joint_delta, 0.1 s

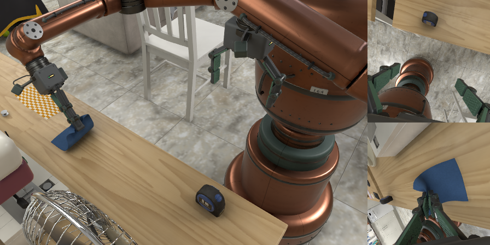R joints 56 76 -40 67 122 -88 5, 645 -482 808, 5 62 -78, -5 -78 -62, 2. L joints 104 29 -58 98 -81 105 -87, 425 -75 984, 0 0 -100, 0 -100 0, 138. Torso joints 255. Camera 971 173 1466, -56 -43 -71, -61 80 -1

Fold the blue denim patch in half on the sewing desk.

R498472514419521466447498 L500500500499500500500500
